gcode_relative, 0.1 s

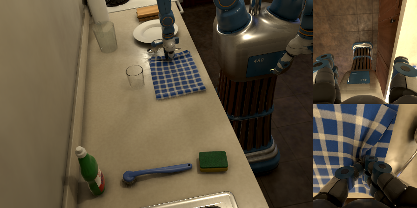R -4 -433 30, -3 0 -100, -100 -2 3, 0, tips 0 -8 116, 16 6 118, -15 7 119. L 494 -68 250, 0 0 -100, 0 -100 0, 115, tips 0 72 116, 15 -71 117, -15 -71 117. Camera 1161 -578 850, -71 2 -70, 14 98 -12

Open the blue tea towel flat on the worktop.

T1 G91 G1 X3.0 Y0.0 Z7.5
